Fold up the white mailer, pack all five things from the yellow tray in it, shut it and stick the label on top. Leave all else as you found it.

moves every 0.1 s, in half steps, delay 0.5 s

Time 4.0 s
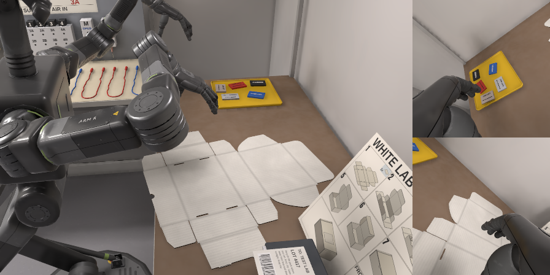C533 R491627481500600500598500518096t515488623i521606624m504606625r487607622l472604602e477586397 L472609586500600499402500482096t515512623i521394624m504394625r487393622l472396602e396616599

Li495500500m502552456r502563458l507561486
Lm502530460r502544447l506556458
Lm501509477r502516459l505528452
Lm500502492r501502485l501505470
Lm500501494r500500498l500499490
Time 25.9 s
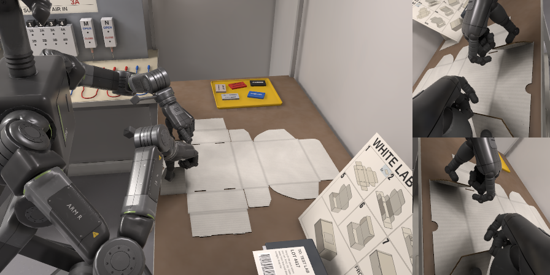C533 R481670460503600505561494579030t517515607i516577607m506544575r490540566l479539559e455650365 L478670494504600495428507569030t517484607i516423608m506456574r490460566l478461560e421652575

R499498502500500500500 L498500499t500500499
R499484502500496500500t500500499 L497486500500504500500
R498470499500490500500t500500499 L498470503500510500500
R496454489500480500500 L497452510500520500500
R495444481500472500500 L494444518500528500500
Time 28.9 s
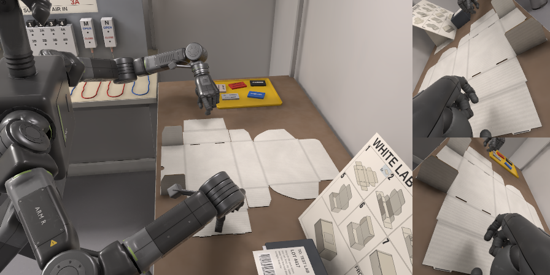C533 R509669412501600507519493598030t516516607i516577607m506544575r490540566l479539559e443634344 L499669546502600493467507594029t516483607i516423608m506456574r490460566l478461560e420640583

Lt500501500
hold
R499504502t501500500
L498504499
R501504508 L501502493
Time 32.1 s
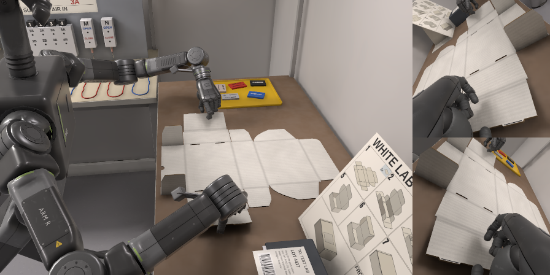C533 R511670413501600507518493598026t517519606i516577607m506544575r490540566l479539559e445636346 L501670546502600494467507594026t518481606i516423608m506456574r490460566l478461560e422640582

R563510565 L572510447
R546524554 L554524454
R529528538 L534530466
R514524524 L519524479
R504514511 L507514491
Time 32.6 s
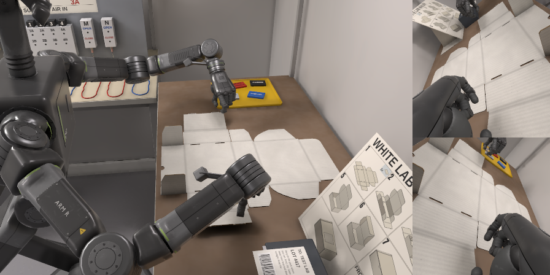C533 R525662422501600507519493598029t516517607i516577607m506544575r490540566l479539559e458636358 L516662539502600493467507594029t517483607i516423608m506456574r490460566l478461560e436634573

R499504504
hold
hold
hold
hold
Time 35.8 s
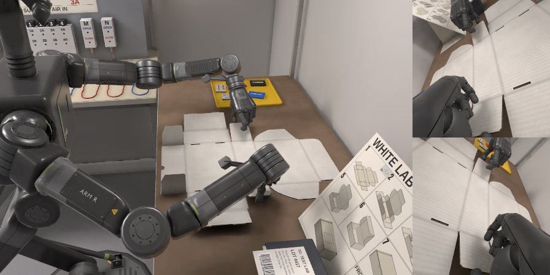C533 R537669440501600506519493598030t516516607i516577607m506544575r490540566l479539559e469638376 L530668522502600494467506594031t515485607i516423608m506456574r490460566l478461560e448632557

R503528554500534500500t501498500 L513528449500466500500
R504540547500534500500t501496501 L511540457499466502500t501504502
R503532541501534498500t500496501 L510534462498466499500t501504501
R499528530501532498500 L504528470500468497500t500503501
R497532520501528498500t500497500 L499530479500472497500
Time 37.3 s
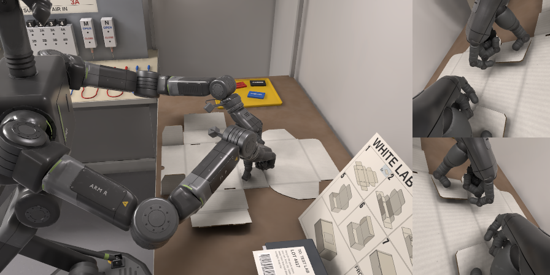C533 R538676466504600506566493575030t516515607i516577607m506544575r490540566l479539559e471644387 L535676497505600495423507563030t516484607i516423608m506456574r490460566l478461560e447641552

R494446469500468500500 L491446531500532500500
R495456461500468500500 L489456540500534500500
R496470463502470501500 L489470537497530500500t500501500
R496478469502474501500 L489480530499526502500
R495486473500476500500 L492484527500524500500
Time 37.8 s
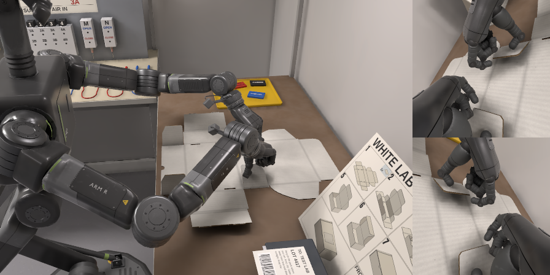C533 R537669465504600505558493581029t516516607i516577607m506544575r490540566l479539559e472639385 L534669498505600496430507571029t516484607i516423608m506456574r490460566l478461560e449636553

R496482476500478500500 L491482524500524500500
R494470482500478500500 L491470518500522500500
R490458487500478500500e510472503 L490458510500520500500
R475466493500484500500 L480468499502512501500
R454484494500492500500 L467484490
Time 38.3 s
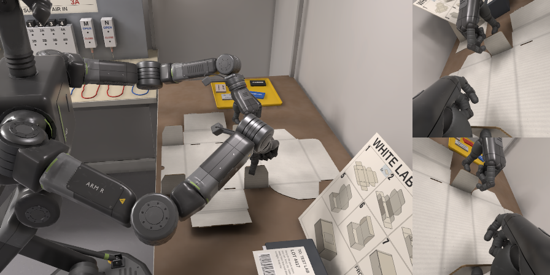C533 R536660456502600507534493594029t516517607i516577607m506544575r490540566l479539559e472635382 L532660507503600494451507587029t516484607i516423608m506456574r490460566l478461560e450631555

R424494496499496502500 L449496477504496501500
R404492496500496500500 L436496468504494501500
R391492496500494500500 L425494463505494504500
R387494495500492500500 L419492461505492504500e474514533
R394494495500494503500 L426494464503494502500e479506529
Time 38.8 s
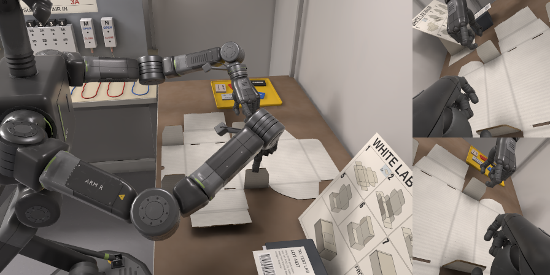C533 R534653452502600507518493598029t516517607i516577607m506544575r490540566l479539559e473631381 L530653510502600493466507594029t516484607i516423608m506456574r490460566l478461560e451627554

R405492494500494503500 L440496470503494502500e485508519
R428494497e481496469 L456498478
R453496498 L470496486502498501500
R477498500499498502500 L485496493
L494498498
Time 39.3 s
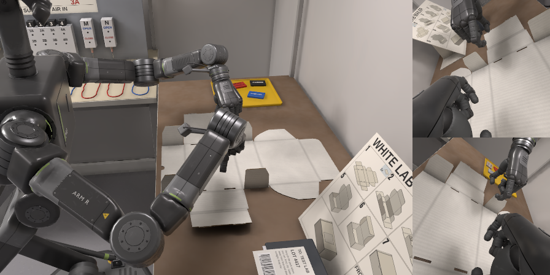C533 R510652451502600507513493599029t516517607i516577607m506544575r490540566l479539559e465636368 L513652502501600498461502592029t516484607i516423608m506456574r490460566l478461560e444633563

hold
hold
hold
hold
R496496502
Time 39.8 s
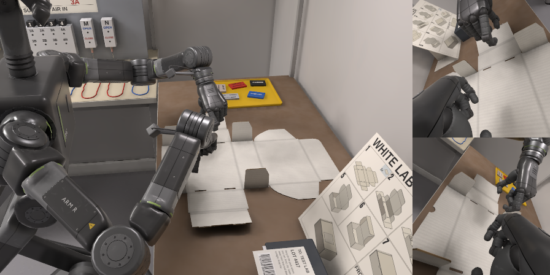C533 R493651450501600507510493599029t516517607i516577607m506544575r490540566l479539559e460636360 L503652496500600500458500591029t516484607i516423608m506456574r490460566l478461560e442634566

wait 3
R497498500 Lt500501501i500498501m500500501
Lt501510509i500487505m499496512r500500506l501501501
Lt501525513i501467506m498473535r499493527l501500515
Lt500539507i503457501m497436538r496456548l497481540
Lt498542492i505462494m499421521r495419536l492439539
Lt496529488m500441502r495423515l489419512
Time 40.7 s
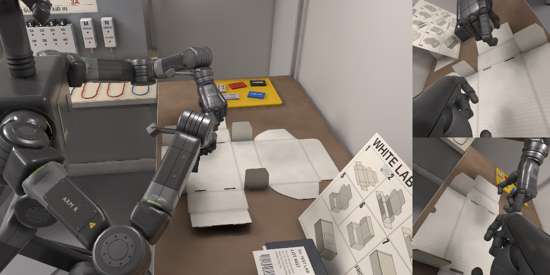C533 R493651450500600507509493599029t516517607i516577607m506544575r490540566l479539559e460636361 L503652496500600500459500591030t516484607i516422608m506456574r490460566l478461560e442634566

Lt499515490i503491496r503448492l493435489
Lm500489495r503481491l498469482
Lt502503496r503491494l500489489
R486498502 L496502492l501495494
R468498505 L496508476
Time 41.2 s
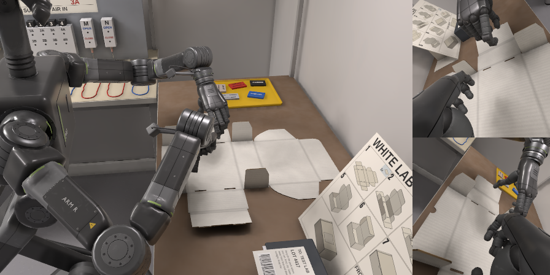C533 R493651450500600507509493599029t516517607i516577607m506544575r490540566l479539559e460636360 L503652496500600500459500591096t514528614i520373608m504381613r484391615l472409605e442634566

R443500508 L496522456
R417500511 L495538442
R402506514 L493560448l500499500
R394514515 L489582469
R413536513 L487590490
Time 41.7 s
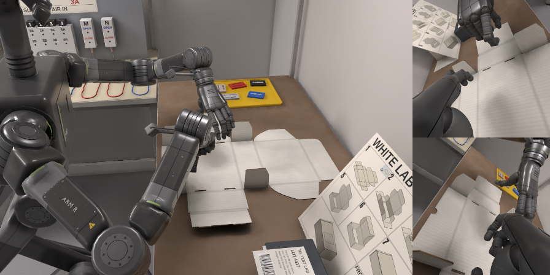C533 R491651450500600507509493599029t516517607i516577607m506544575r490540566l479539559e460636360 L503652495500600500459500591096t516536606i521370607m504370608r487370605l469376584e442634566

R449564510 L487586500
R478576505 L492568501
R493566502 L496548499
R506542499 L497528500
R519518502 Lt499499501m500501502
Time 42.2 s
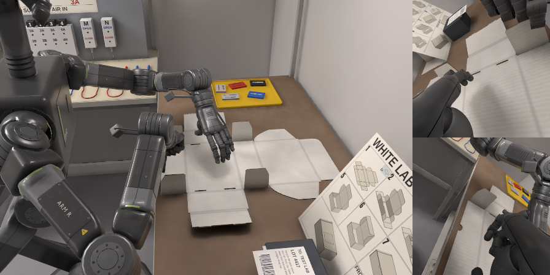C533 R467655454501600507510493599029t516517607i516577607m506544575r490540566l479539559e455638356 L501670484500600500459500591096t516536606i521370607m504370608r488370604l469375583e442644560

R526498503 Lt500499502m500502503
R526486505 Li500500499
R523480503 Lt500498502
R523478503 Lt500498503m500503504
R525476504t499500500
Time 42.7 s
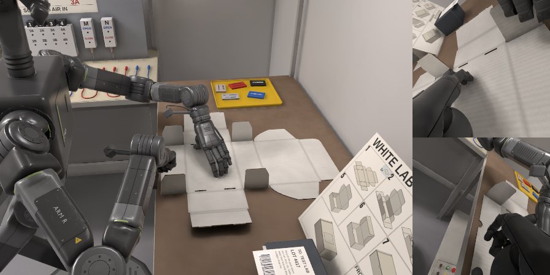C533 R465669454501600506509494599029t516517607i516577607m506544575r490540566l479539559e450644354 L500679484502600499458502591096t515537605i521370607m504368606r487370604l469375583e439649560

R531472506t498500500 Lm501504505
R542468508t497500500 Li500500501m501505505
R551470507 Lt501498503
R557476509t496501500 Lm502507505
R562482508t495501499 Lt501497502
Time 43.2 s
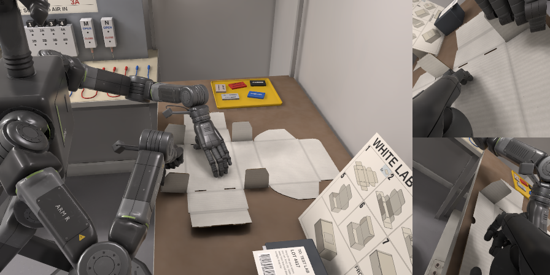C533 R471665455501600507510493599029t518516607i516577607m506544575r490540566l479539559e453642357 L500679484502600499458502591096t515537605i521370606m504367606r487370604l469375583e439649560

R564492510 Lm502508505
R562500508
R557508509t496501500 Lt501497503m502509505
R549514508
R538516507t497500500 Lm502510505
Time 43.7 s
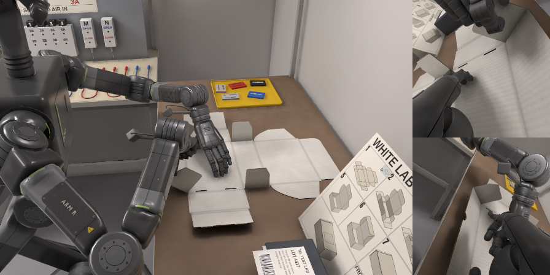C533 R483658457501600507510493599030t518516607i516577607m506544575r490540566l479539559e459640362 L500679483502600499458501591096t515537606i521370607m503367607r487370604l469375583e439649560

R526514505 Lt500496504
R508504503 Lm502511505
R480492502t500499500 Lm502511506
R456484501t501500500
R440486498t501500500 Lm502512506
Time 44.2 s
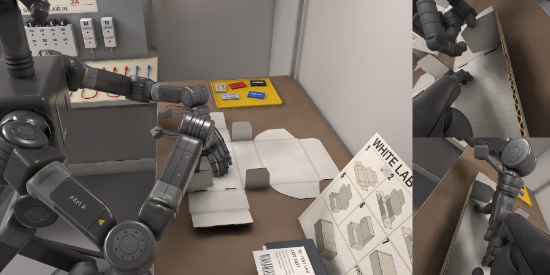C533 R495659459500600506510494599029t514517607i516577607m506544575r490540566l479539559e463640367 L500679483502600499458502591096t515537605i521370607m504367607r488370604l469375583e439649560

R433490495t501500500
R429490490502500501500t501500500 Li500501500m502513507
R449484487t501500500e484486469 Lt499496504
R487474484t501500500e494480482
R525464484 Lm502514507
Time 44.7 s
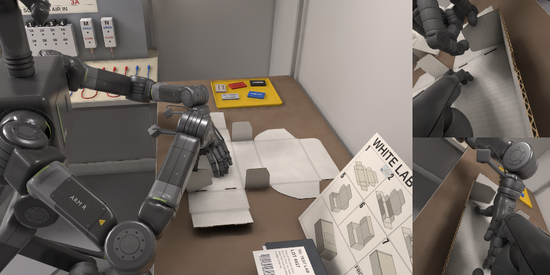C533 R491658459501600506510494599029t514516607i516577607m506544575r490540566l479539559e463640367 L500679483502600499458502591096t516537605i521370607m504367607r487370604l469375583e439649560

R555460485500502500500 Li499500500
R580466492500504500500 Lm502515508
R597484503500504500500
R605500509500506500500 Lt499495504
R605504512500506500500 Lm502516508
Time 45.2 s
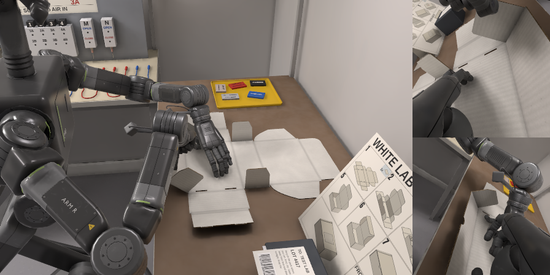C533 R480653456501600507510493599029t515516607i516577607m506544575r490540566l479539559e459638361 L500679483502600499458502591096t515537605i521371607m504368607r487370604l469375583e439648560

R605506512498506499500
R607506513498506499500 Li501500500
R607506513498508499500 Lm502517508
R604504513500508497500 Lt499495505
R606504515500506497500
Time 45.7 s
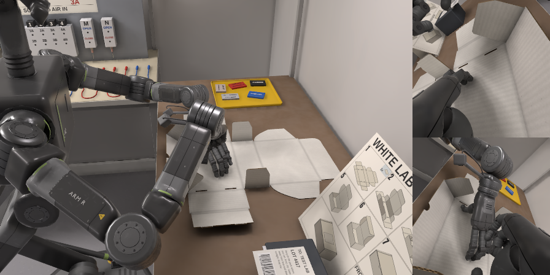C533 R503648455501600507514493599029t516516607i516577607m506544575r490540566l479539559e465635367 L501679483502600499458502591096t515537605i521370607m504368607r487370604l469375583e439648560

R607504513500506497500 Lm502518508
R598518511500506497500
R584542510500506497500
R555562508 Lt498495505m502519509
R525574504
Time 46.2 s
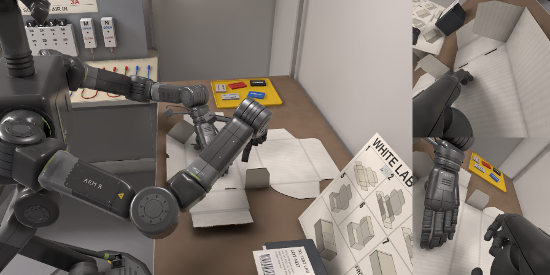C533 R534650459501600507520493598029t516516607i516577607m506544575r490540566l479539559e476630386 L501679483502600499458502591096t515537605i521370607m504368607r487370604l469375583e438648560

R503570500
R496552499 Lt497495504
R497528500 Lm501520508
R499512502500502500500 Lt497494504
hold
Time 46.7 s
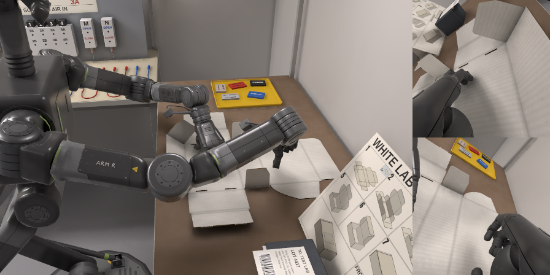C533 R552662461501600507523493597029t516516607i516577607m506544575r490540566l479539559e480627403 L501679483502600498458502591096t516537605i521370607m505368607r487370604l469375583e439648560

Lt497494505m501520509
hold
hold
hold
R501500498
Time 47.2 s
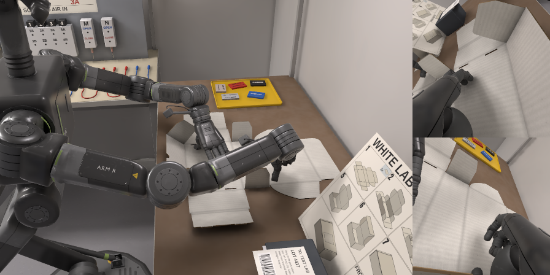C533 R551670461501600507524493597029t516516607i516577607m506544575r490540566l479539559e479631403 L501679483502600498458503591096t515537605i521370607m504369608r487370604l469375583e438649560

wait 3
R490498500e498502480
R477498500
R474492497500496497500
R476486499499494494500
R476484501498492493500t503499500
R478480503498490493500
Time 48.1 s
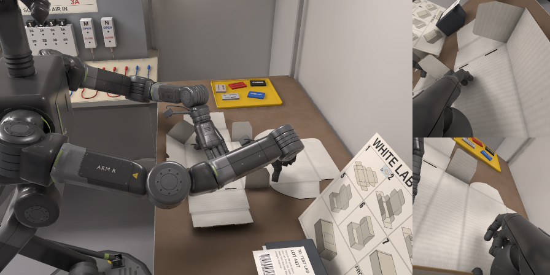C533 R551670461502600507524493597029t516516607i516577607m506544575r490540566l479539559e478631401 L501679483502600498458503591096t515537605i521370607m504369608r487370604l469375583e438649560

R473478502499488492500t506499500 Lm500519508
R466474501499488489500
R459474501498486486500t507499500
R455476502498484486500
R453480501500488484500t508498500
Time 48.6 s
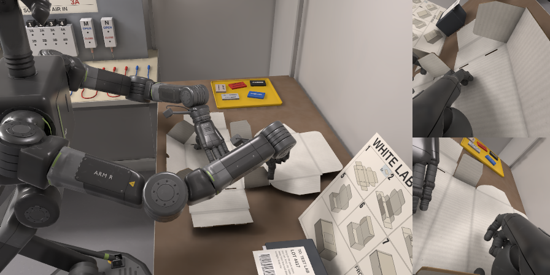C533 R546667460506600506518493598028t512517606i516577607m506544575r490540566l479539559e477633394 L501679483502600498458503591096t515537605i521370607m505370608r487370604l469375583e438649560

R450484502500494484500 Lm498517507
R446490501500496484500
R446496501500496484500t506498500
R450502502501498486500
R456506501503498487500
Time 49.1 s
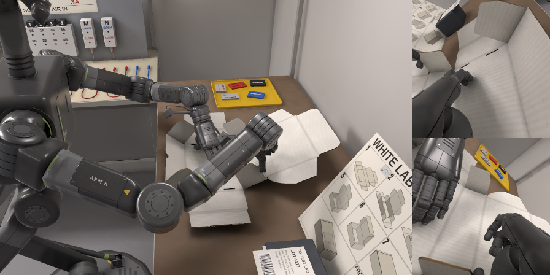C533 R539661461516599506506493600028t514517606i516577607m506544575r490540566l479539559e475634388 L500678483502600498458503591096t515537605i521370607m505371608r487370604l469375583e438649560

R459512501501498488500 Lt499494505m498516507
R464514500500498490500
R472514500500498490500t503499500
R479514501501498493500t502499500 Lm499515507
R486512502501498496500t501499500
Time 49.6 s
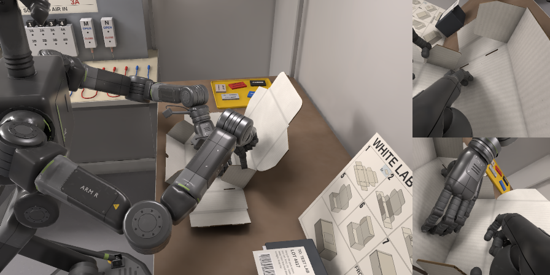C533 R525657461532595507499493600030t518516607i516577607m506544575r490540566l479539559e469638375 L500678483502600498459503591096t514537605i521370607m504371608r487370604l469375583e438649560

R492510501t500500499 L497522508
R497508500501500498500 L497508508503498505500t500493505
Rt500500499 L494490508500496503500t500494505m499515507
L478464508497494500500t501494505m499513506
Rt499500500 L463442509494494498500t501498503m500506503
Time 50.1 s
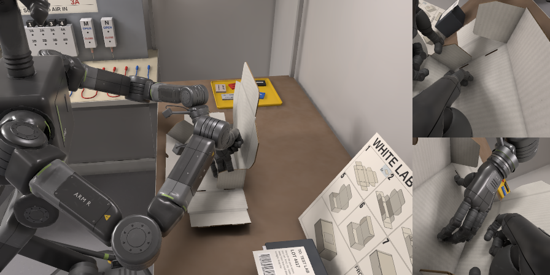C533 R518659461540591508496493600030t519515607i516577607m506544575r490540566l479539559e465641371 L500678483503600498459503591096t514537605i521370607m504371608r487370604l469375583e438649560

L454424507491494495500t501503498m501491496
L451418507488494496500t501505496m501487494e483476538
Rt500499500 L461410510488494496500m501487494
L475408519489492494500
L478424544488492493500l499498498
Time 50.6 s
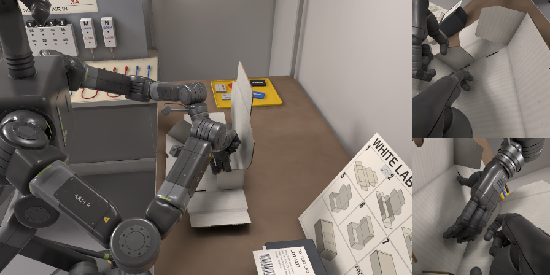C533 R517659461541591508496493600029t517516607i516577607m506544575r490540566l479539559e464641370 L497674484503600496456505590096t514531610i521370607m503384615r487370604l469375583e436648564

L474452569488494493500m500499499
L472474577488494496500
L475484570491496498500
Rt502500500 L482490549494496498500t500501500
L488494531497498498500
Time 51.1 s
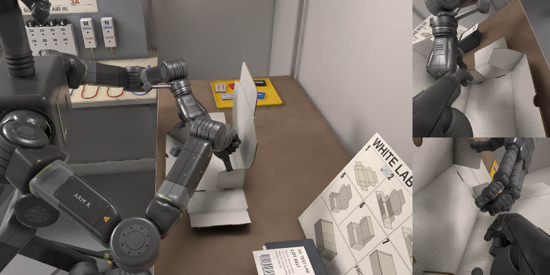C533 R517659461541591508496493600029t515516607i516577607m506544575r490540566l479539559e464641370 L488651487509599486451516586096t515536606i521370607m504370609r488370604l469375584e431641574

L493498515
hold
hold
Rt503499500
hold
